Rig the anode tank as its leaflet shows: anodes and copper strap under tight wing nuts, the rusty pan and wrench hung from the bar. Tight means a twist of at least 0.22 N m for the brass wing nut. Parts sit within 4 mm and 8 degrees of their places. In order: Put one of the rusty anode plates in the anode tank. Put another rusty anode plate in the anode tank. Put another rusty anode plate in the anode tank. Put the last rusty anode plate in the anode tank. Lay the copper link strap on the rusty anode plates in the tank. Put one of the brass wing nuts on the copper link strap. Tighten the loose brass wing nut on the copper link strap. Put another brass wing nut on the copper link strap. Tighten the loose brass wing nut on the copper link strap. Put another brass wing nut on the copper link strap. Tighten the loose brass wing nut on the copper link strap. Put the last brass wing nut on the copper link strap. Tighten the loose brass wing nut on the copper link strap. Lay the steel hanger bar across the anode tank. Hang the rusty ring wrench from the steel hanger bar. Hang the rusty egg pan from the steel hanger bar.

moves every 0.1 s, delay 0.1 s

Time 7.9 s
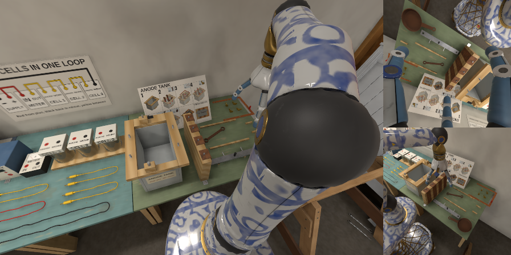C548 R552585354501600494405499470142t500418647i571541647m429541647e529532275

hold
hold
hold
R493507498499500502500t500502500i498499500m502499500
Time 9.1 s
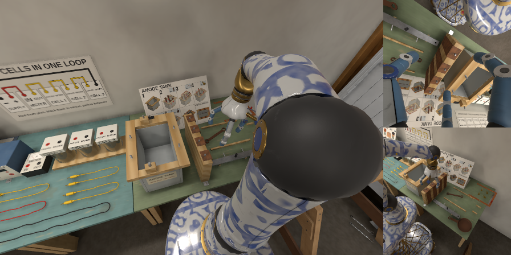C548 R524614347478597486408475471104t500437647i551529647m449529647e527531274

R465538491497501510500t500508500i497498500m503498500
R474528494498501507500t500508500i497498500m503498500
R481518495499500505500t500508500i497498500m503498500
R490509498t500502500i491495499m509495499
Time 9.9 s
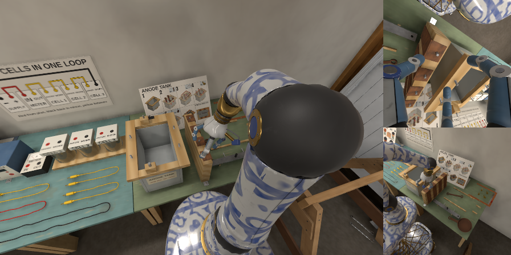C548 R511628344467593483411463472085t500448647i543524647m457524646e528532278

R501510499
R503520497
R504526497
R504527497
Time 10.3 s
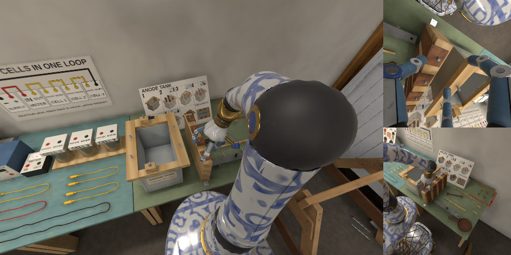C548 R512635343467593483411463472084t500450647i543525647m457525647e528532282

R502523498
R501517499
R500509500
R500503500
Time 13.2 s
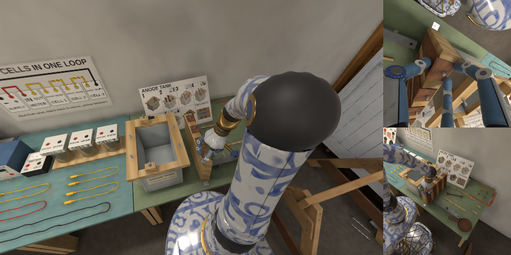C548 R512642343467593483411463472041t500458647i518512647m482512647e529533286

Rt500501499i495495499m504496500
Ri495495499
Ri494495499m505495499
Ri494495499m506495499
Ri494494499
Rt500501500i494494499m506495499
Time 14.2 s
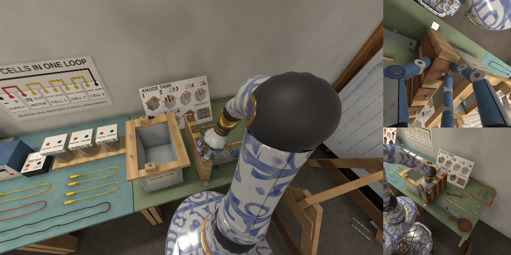C548 R512642343466593483411463472032t500457647i511510649m489509648e529533286

R501485502i493492498m506493498
R501473501m506493498
R501464500t500511498i488492492m512492493
R500452501t500521494i476487481m523487482
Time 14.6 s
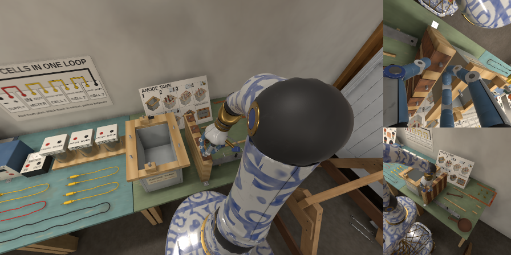C548 R513632343467593484411464472019t500460646i506502647m494502647e528532279

R500442502500500501500t500500501i498500500m503500500
R501436502t500498502
R502435501t500499503
R499435500t500504501
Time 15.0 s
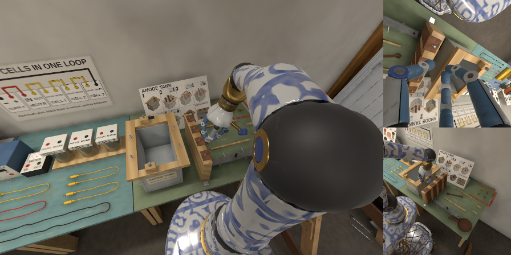C548 R513606343467593484411464472015t500466646i506501648m493502648e527531269

R492439498t500505500
R474456499t500505500
R455474500t500506500
R440488499t500505500
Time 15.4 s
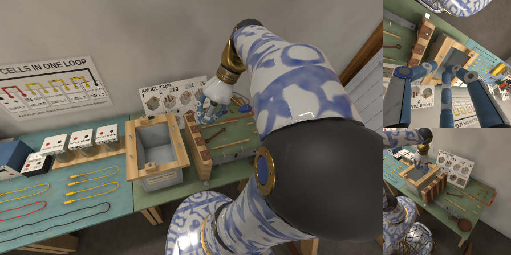C548 R503586343467593484411464472011t500474647i507502648m493502648e526532266

R433495496t500505500
R431497495t500505500
R431498496t500505500
R431499497t500505500
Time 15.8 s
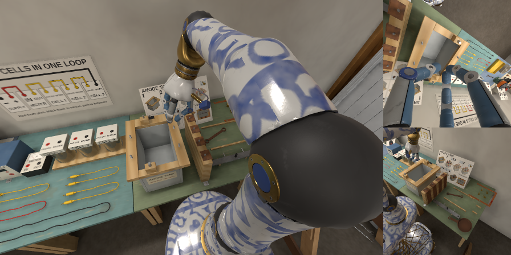C548 R475585341467593483411464472007t500480647i507502648m493502648e525532270

R431500496500500501500t500505500
R433503496t500505500
R439509497t500505500
R456526497t500505500
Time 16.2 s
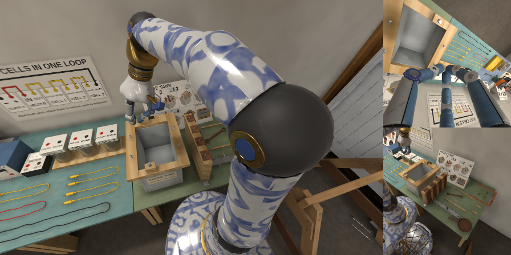C548 R447586340468593483411464472003t500486647i507502648m493502648e520532282

R474543496t500505500
R487554497t500505500
R493559498500500501500t500506500
R495555498t500506499
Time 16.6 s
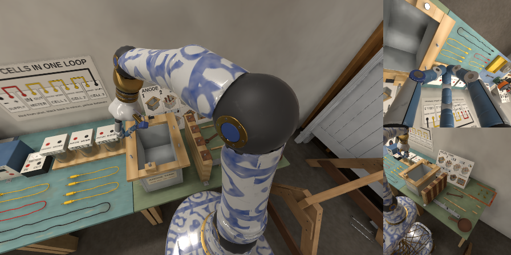C548 R439607338467593483411463472000t500491648i507503648m494503648e518534288

R496547498t500510494i485492490m515492490
R496537498t500518489i476487482m524486482e498504515
R495529498t500526481i466481468m534481468
R495524498i467481469m533481469
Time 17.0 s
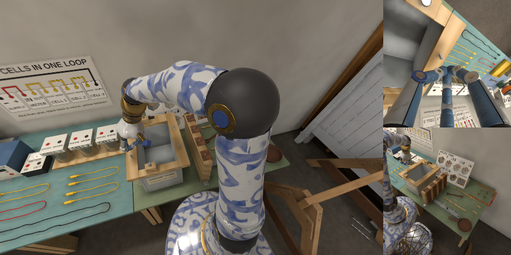C548 R437624337467593483411463472000t500494646i505503647m495503647e516535294

R495520497
R497512498t500524483m532481470
hold
hold
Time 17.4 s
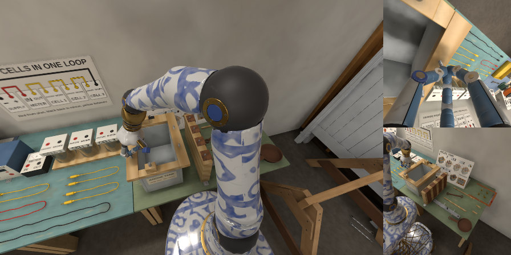C548 R436630337467593483411463472000t500494646i505503647m495503647e515536297

hold
R500488501t500519487i472485476m527484476
R502476501t500495498i496498493m503498493
R513470501t500470502i522513500m478513500
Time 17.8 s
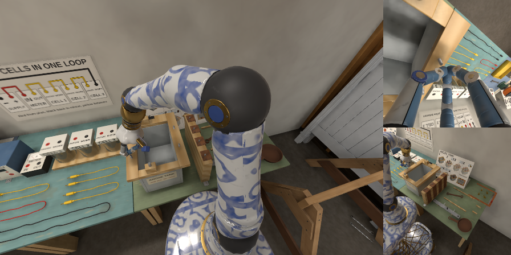C548 R436625337467593483411463472000t500492646i505502647m495502646e516536294

R527472502t500458501i535521500m465521500
R547482504
R563494505i523514500m477514500
R570499504
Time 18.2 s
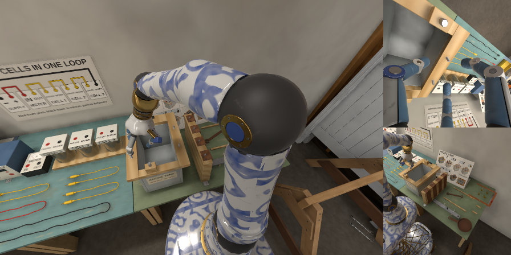C548 R454617339466593483411463472075t500452647i538522647m462522647e521532282

R571500503m495503500
R570500504500500499500i502501500
R569501506
R569501507
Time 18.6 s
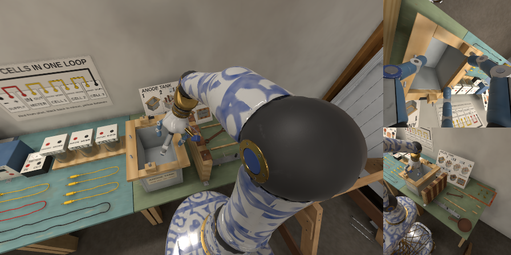C548 R484616341465592484412462472083t500450647i543525647m457525647e524532271

R567502506
R561508504
R552516503
R531531502
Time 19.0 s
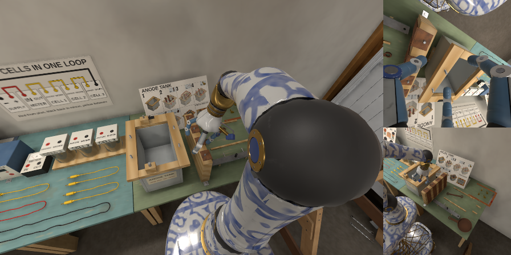C548 R509620343465592484412462473084t500450647i543525647m457525647e526531273

R512544501
R503545500
R501538499
R501528499
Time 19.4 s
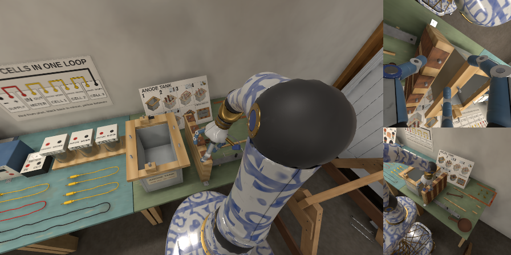C548 R512637343466592483412462472084t500450647i543525647m457525647e529532283

R500520500
R500511500
hold
hold
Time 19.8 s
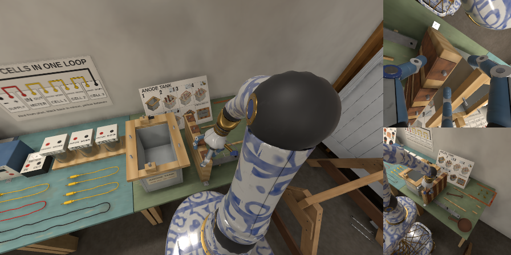C548 R512643343466593483411463472084t500450647i543525647m457525647e529533287

hold
R501499499t500503500i498499500m502499500
Rt500505500i496498500m504497500
Rt500505500
Rt500505500i496497500m504497500
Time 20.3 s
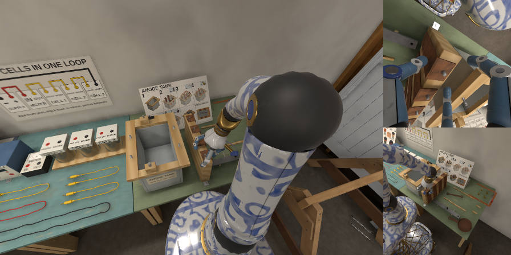C548 R513642343467593483411463472078t500454647i541524647m459523647e529533286

Rt500505500i496497500m504498500
Rt500505500i496497500m505498500
Rt500505500i495498500m505498500
Rt500499500i495498500m505498500
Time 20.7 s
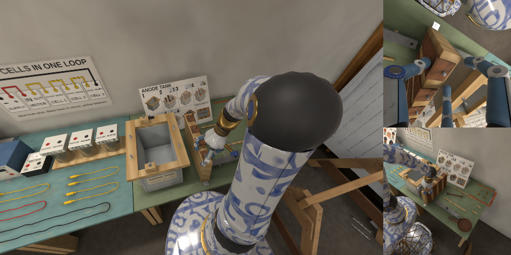C548 R513643343467593483411463472067t500459647i537521647m464521647e529533286

Rt500499500i495498500m504497500
Ri495497500m504497500
Ri495497500m505497500
Ri495497500m505497500
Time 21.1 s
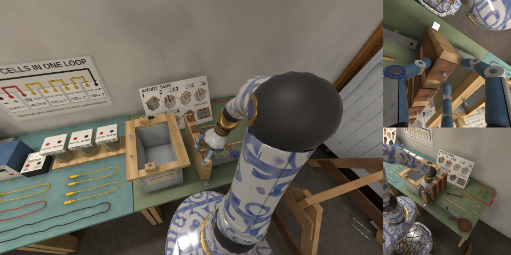C548 R513642343467593483411463472061t500458647i532519647m468518647e529533286

Ri495497500m505497500
Ri495497500m505497500
Ri495497500m505497500
Ri495497500m505497500
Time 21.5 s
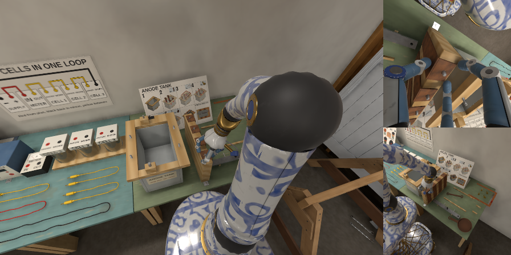C548 R513642343467593483411463472051t500458647i525515647m475514647e529533286

Ri495497500m505497500
Ri495497500m505497500
Ri495497500m505497500
Ri495497500m505497500
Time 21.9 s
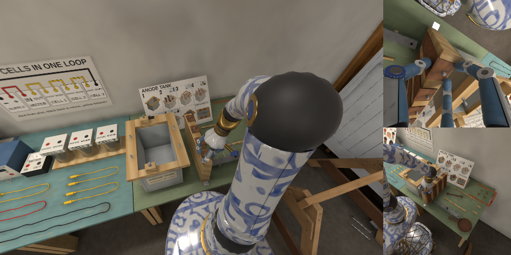C548 R513642343467593483411463472043t500458647i520512647m480512647e529533286

Ri499499499m506496499
Rm506495499
Rm506495499
Rm506495499
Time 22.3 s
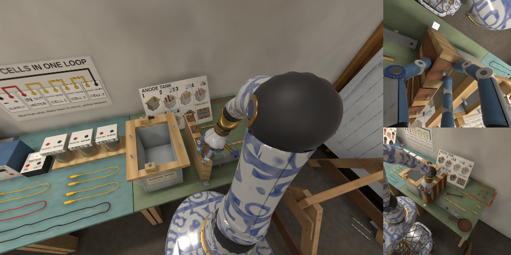C548 R513642343466593484411463472040t500458647i521512647m485511648e529533286

Rm506494499
Rm507494499
hold
Rm507493498
Ri499499500m508492498
hold
R501502499m508492498
Rt500503499i496498498m507493495
Rt500507499i491495496m512490493
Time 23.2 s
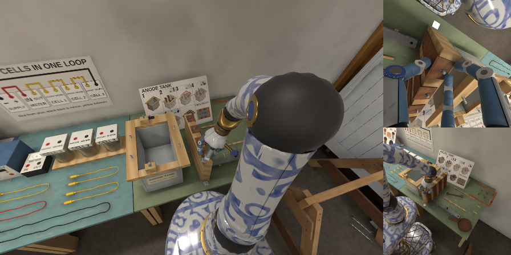C548 R513642343466593484411463472038t500458647i521512647m489510650e529533286

hold
Ri492495497m509490494
Rt500507498i491494496m509489493
Rt500508499i490494496m510489493
Rt500509498i489493495m511488492
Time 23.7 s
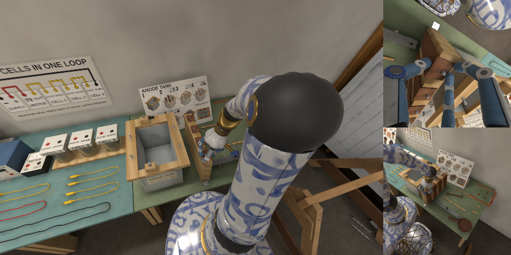C548 R513642343467593483411463472034t500459646i519512646m493510648e529533286

R500500501t500510498i488492494m512487491
R500498501
R500496501t500512498i487492494m513486490
R501493500t500513497m512485489
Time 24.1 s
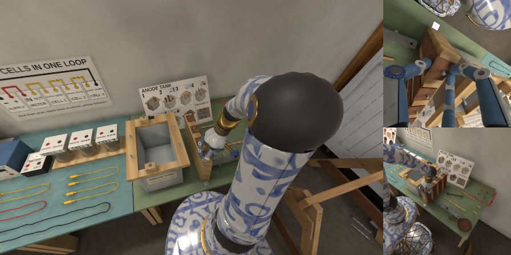C548 R513642343467593483411463472026t500459646i509505642m497511647e529533285

R501494500t500515497i494497498m513484489
Rt500516496i494498498m514483488
R500499500t500517496i494498497m514481487
Rm515481486
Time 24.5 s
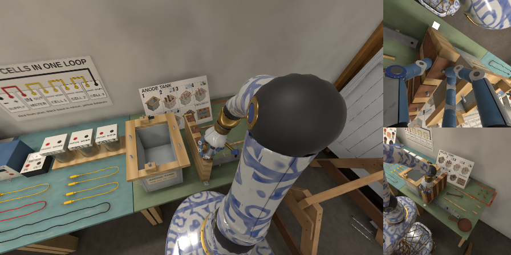C548 R513640343467593484411463472021t500461646i504500639m499512646e529533285

Rt500518495i496499498m515480485
R500501499m516479485
R500503499t500519494i497499498m517479483
R500504499
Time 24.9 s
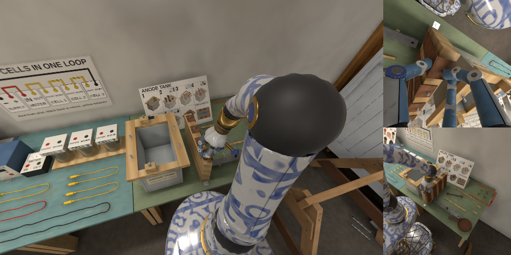C548 R513641343467593484411464472019t500462646i500499637m501512646e529533285

R500504498t500520494i497499498m517477482
R500503498
hold
hold
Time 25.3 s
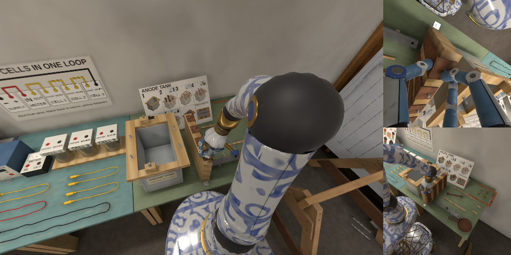C548 R513642343467593484411464472021t500463645i496498634m503513645e529533286

Ri501501501m516480483
Rt500514496i508505505m510484488
Rt500499500i528516512m487498500
Rt500484501i547527513m457511503
Rt500481501i546526513m456514503
Rt500483501i542525505m460515501
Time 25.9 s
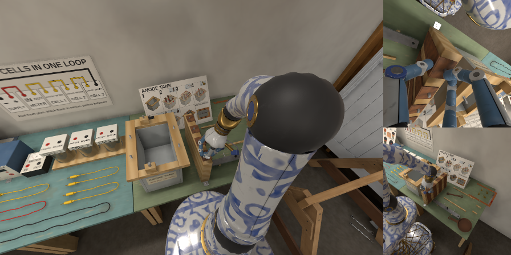C548 R513642343467593484411463472048t500455646i523513645m482516647e529533286

Rt500493500i519511499m478508499
Ri508505499
R500500500i501500500
hold
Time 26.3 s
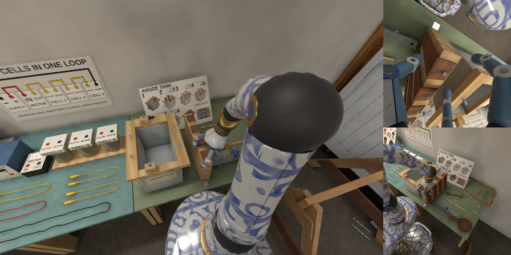C548 R513642343467593483411463472096t500444646i549528646m453528647e529533286

hold
hold
R501490500
R502480500499503500500
R504479500496513499500
